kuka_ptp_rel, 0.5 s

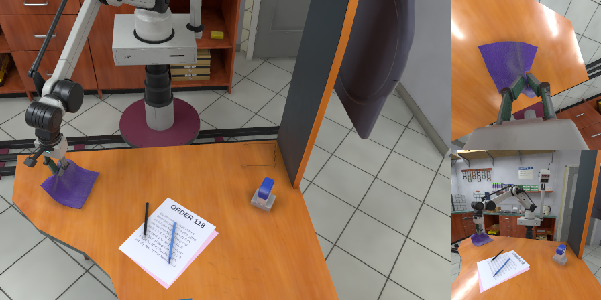R joints 21 62 114 -5 90 -2, 834 -335 834, -3 -8 -100, -32 -94 8, 5. Torso joints 266. Base. Camera 1715 14 1862, -66 15 -73, 15 99 7

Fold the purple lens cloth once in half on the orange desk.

PTP_REL {A1 -6.73, A2 3.25, A3 2.30, A4 -11.56, A5 1.92, A6 6.33}
GRIP(0.0)
